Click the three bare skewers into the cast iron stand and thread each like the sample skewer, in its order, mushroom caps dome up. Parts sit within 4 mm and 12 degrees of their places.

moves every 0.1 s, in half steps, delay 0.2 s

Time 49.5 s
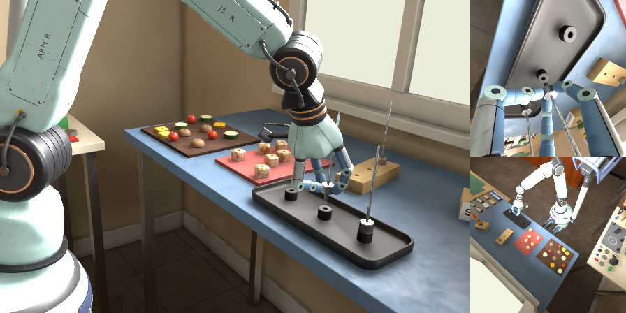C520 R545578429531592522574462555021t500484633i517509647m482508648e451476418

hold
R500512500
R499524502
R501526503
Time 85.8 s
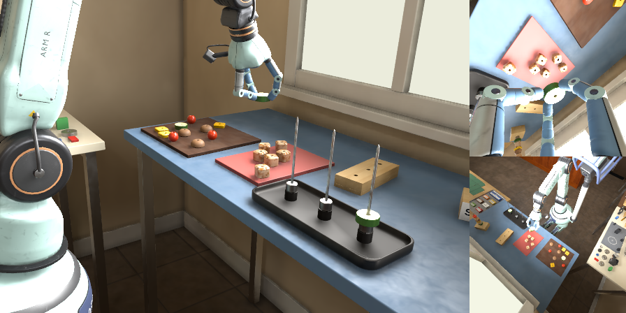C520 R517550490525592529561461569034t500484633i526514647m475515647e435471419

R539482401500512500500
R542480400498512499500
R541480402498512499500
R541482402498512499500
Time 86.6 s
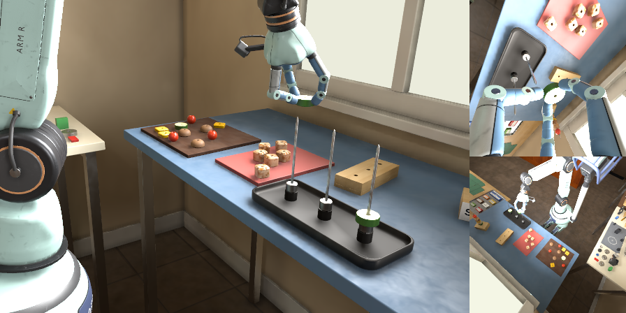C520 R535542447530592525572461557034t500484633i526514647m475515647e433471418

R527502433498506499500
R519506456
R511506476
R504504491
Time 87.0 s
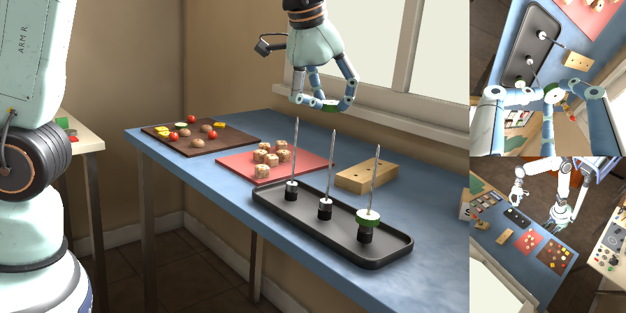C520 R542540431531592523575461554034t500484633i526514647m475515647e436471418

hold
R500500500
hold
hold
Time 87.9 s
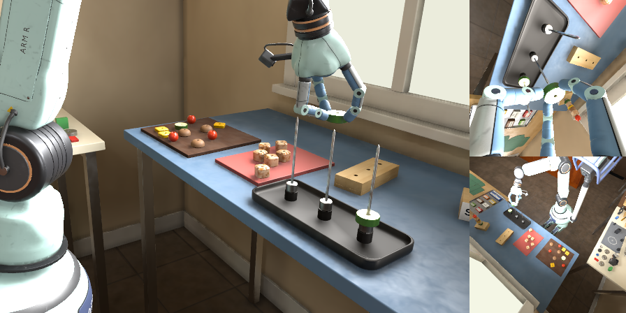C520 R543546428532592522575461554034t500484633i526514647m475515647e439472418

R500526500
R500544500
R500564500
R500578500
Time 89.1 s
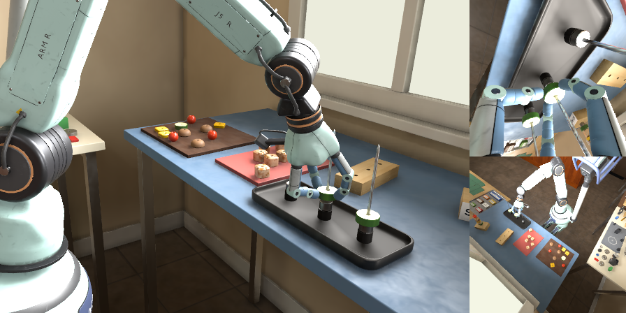C520 R543582428531592522575461554034t500484633i526514647m475515647e452476417

hold
R500500500i503502500m497502500
hold
Ri502501499m498501499
Ri503502499m497502499
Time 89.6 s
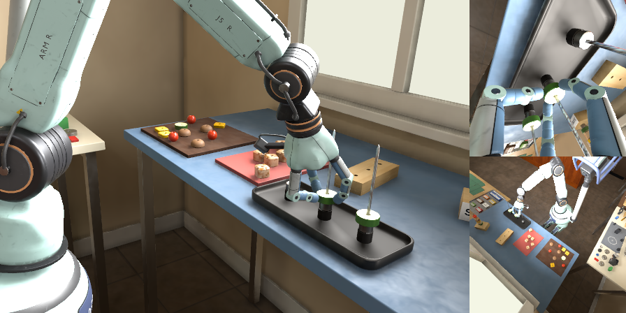C520 R543583428532592522575461554036t500484633i527515647m473515647e452476417

Ri503502500m496502500
Ri504503500m496502500
Rm497502500
hold
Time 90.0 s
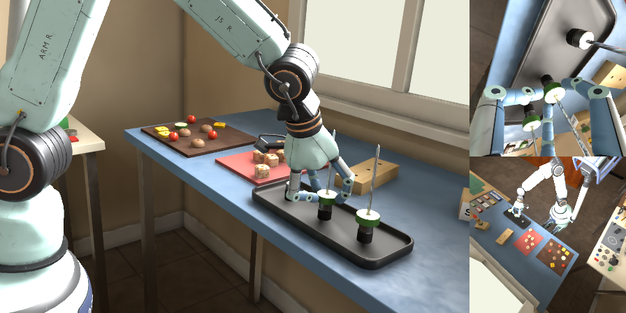C520 R543583428532592522575461554041t500484633i530517647m470517647e452476417

hold
R474488484
R448478475
R428476501500504500500
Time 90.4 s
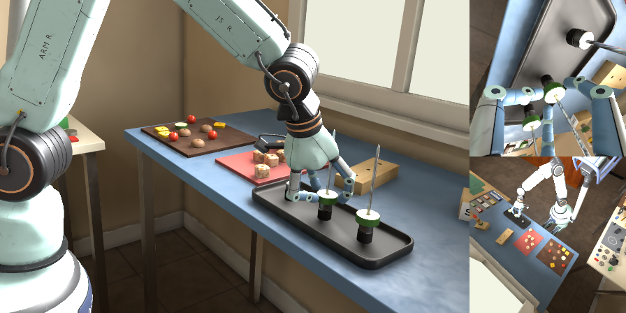C520 R541582427532592522575461554044t500484633i532519647m468519646e449475417

R419484539500508500500
R422492566499510502500
R427496581499510502500
R435498587500510500500
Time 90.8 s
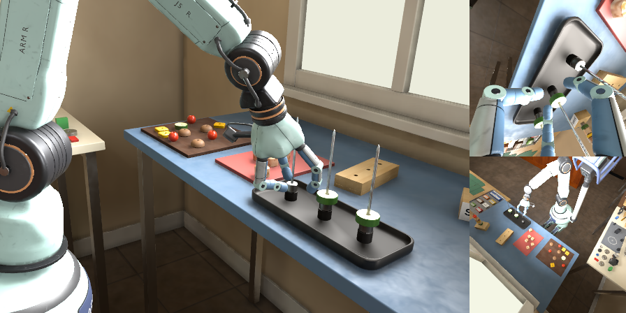C520 R527578431533592521577461551044t500484633i532519647m468519646e437471418

R440498591502512501500
R448498597501512503500
R459498602501510503500
R469498609502510501500
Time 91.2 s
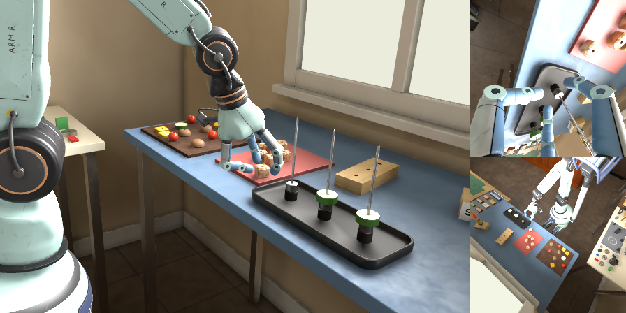C520 R511577452535592517582461543044t500484633i532519647m468519646e425469414

R477500612502510501500
R485500614502510501500
R491500614502512501500
R492500612502512501500
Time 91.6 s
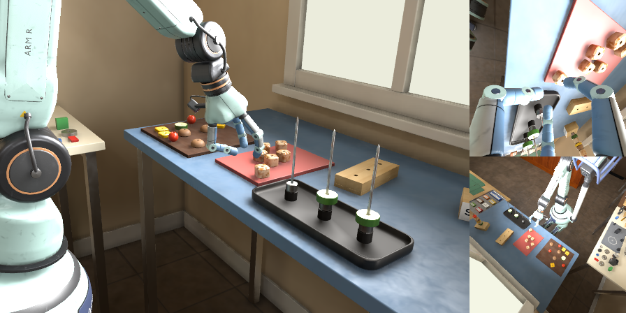C520 R506577473536592515585461537044t500484633i532519647m468519646e430470415

R492500612502510501500
R493500610500510500500
R493500610500510500500
R491500610502510501500
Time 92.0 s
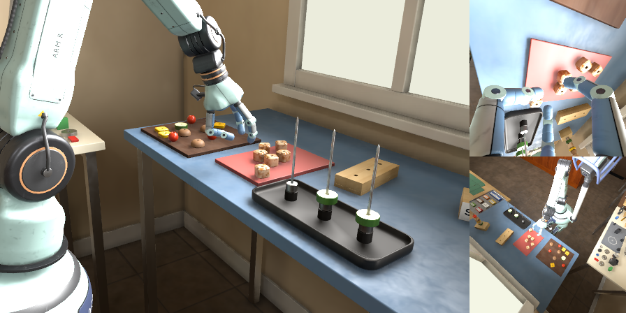C520 R504577498536592512588462529044t500484633i532519647m468519646e440473426

R488498611503510499500
R478498608503510499500
R467500604503512499500
R453498595500512500500
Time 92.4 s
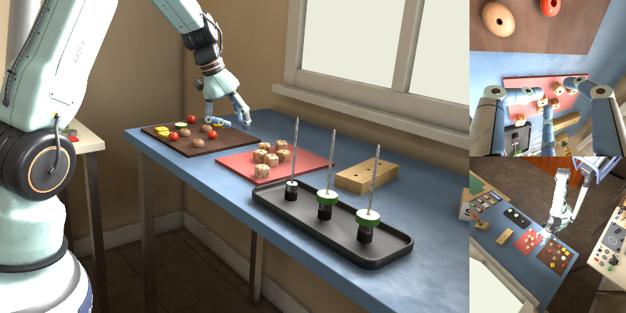C520 R501576525537592508590462521044t500484633i532519647m468519646e447481447

R437498588500512500500
R422500577503512499500
R412500566503510499500
R406498559500510500500
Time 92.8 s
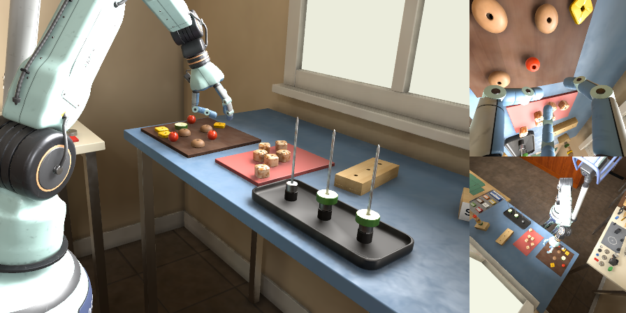C520 R490576543538592505592462513044t500484633i532519647m468519646e446487459

R405498556500510500500
R405500556502510501500
R408500553502510501500
R423502551500508500500
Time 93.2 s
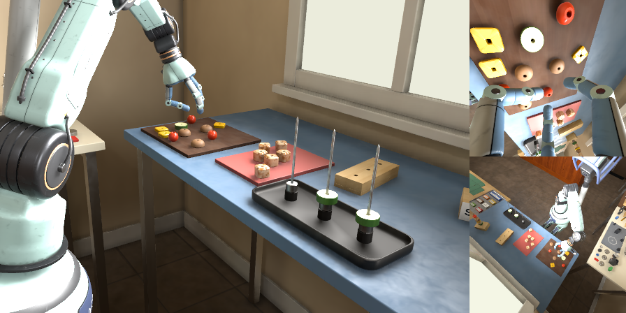C520 R469576556538592502592461505044t500484633i532519647m468519646e439492470

R440506546500506500500
R466506533
R482504521
R494502508
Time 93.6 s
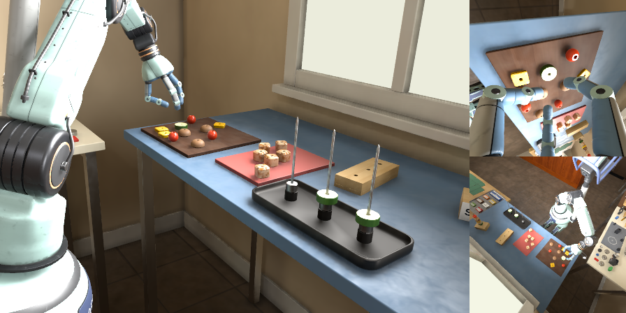C520 R453577567538592500592462500044t500484633i532519647m468519646e430501482

hold
R502500501
hold
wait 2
R506520501
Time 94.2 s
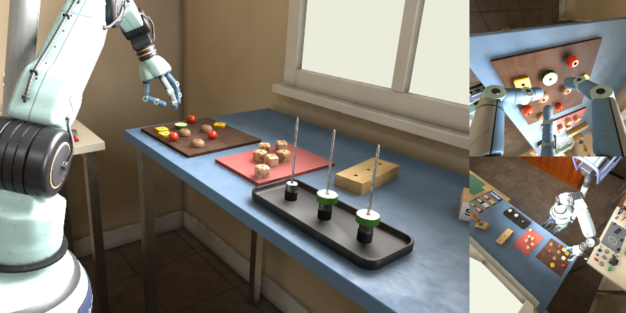C520 R452577568538592500592462500044t500484633i532519647m468519646e430501483

R513540499
R518548499
R516546498
R512540499
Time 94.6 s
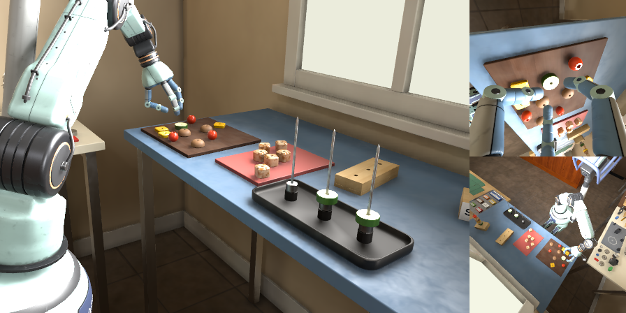C520 R454582568538592500592462500044t500484633i532519647m468519646e430503483

R507532499
R504522500
R502516501
hold
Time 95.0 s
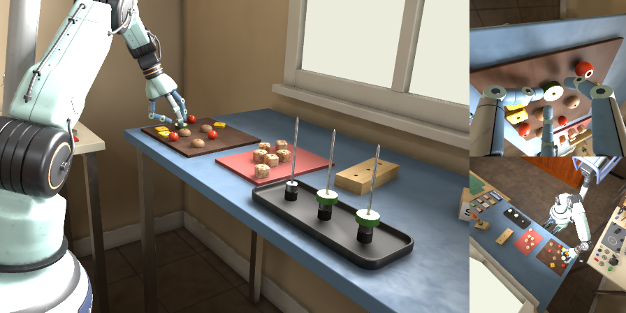C520 R456591568538592500592462500044t500484633i532519647m468519646e432505485

R500502500
hold
hold
hold
Ri497498501m503498501
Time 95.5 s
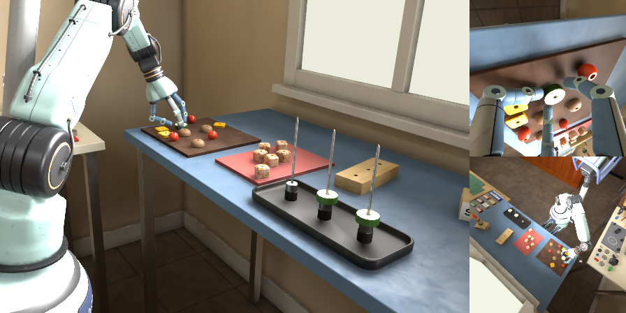C520 R456592568538592500592462500044t500484633i532519647m468519646e432506485

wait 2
Ri496497500m504497500
Ri496497499m504497499
Ri495497499m504497499
Ri495498499m504498499
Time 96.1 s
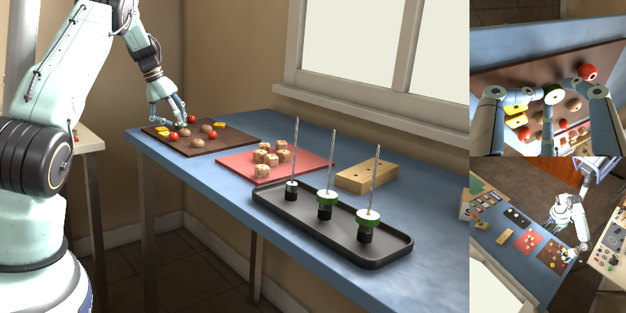C520 R456592568538592500592462500038t500484633i528516647m472516647e432506485

Rm504499500
Ri496499500
Ri495499500m505500500
Rm506500499
Ri494499499m507500499
R501498498i493499498m508500498
R506474496500498500500
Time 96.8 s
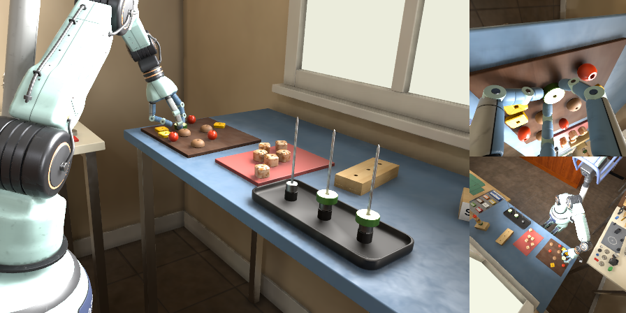C520 R456592568538592500592462500034t500484633i526514648m474515648e432506485

R516450489500492500500
R543446471500490500500
R569456452499488502500
R582464444499488502500
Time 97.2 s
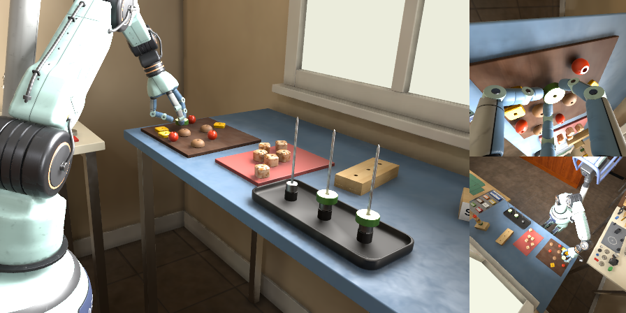C520 R458587567538592501592462502034t500484633i526514648m475515647e433503483

R582468442500488500500
R580468437498488499500
R578466434498488499500
R573466429500488500500
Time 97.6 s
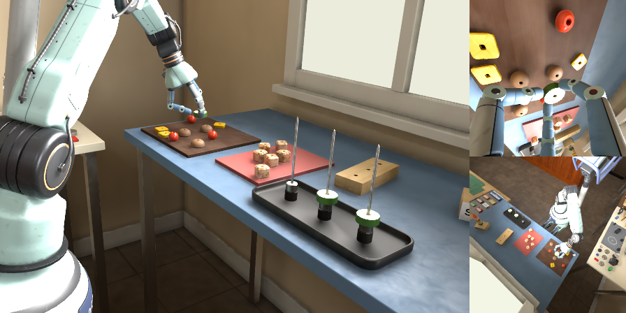C520 R477577554538592505592462512034t500484633i526514648m475515647e442491467

R567466423500488500500
R557466416500488500500
R550466413500488500500
R545466408498488499500
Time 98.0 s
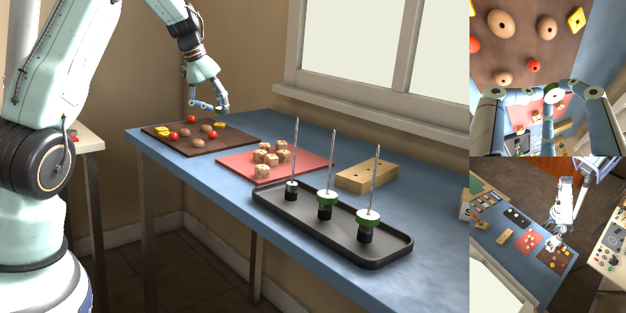C520 R491571540537592509590462520034t500484633i526514648m475515647e445484455

R540466406498488499500
R538466405497488501500
R537466407497488501500
R539466408500488500500
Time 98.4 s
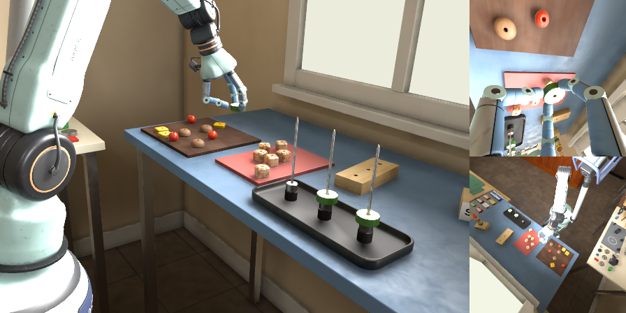C520 R502562517536592513587461530034t500484633i526514648m475515647e443475434

R538466405500488500500
R536466404497488501500
R537468407498488499500
R538466405498488499500
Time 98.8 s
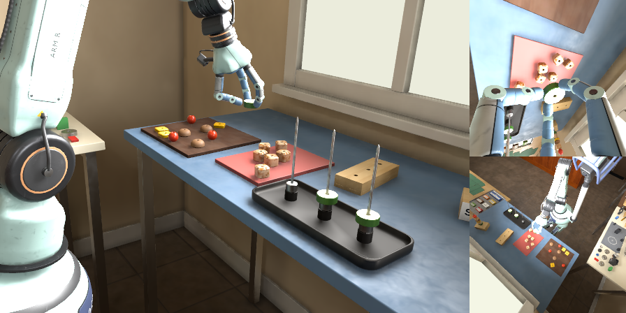C520 R509556499535592516585462537034t500484633i526514648m475515647e438472423

R536466404498488499500
R534466404497488501500
R533468405497488501500
R532468403500488500500
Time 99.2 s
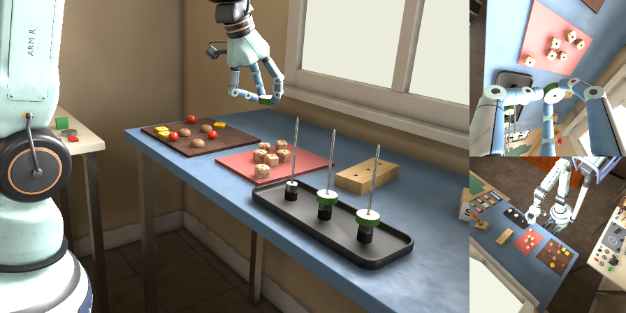C520 R518548476533592520580461546034t500484633i526514648m475515647e428470414

R532470407500490500500
R530482422498492499500
R528496438
R520504461497498501500
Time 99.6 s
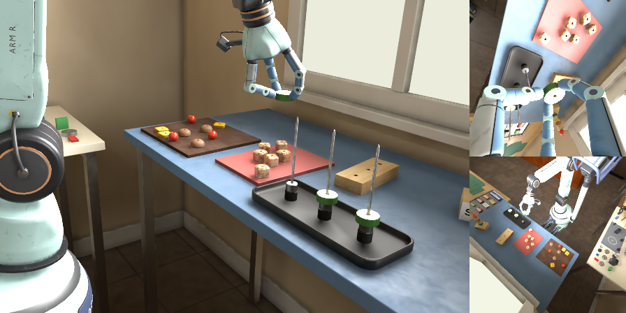C520 R524541457531592523576461552034t500484633i525514648m475515647e424469415

R512506477
R507504490498500499500
hold
hold
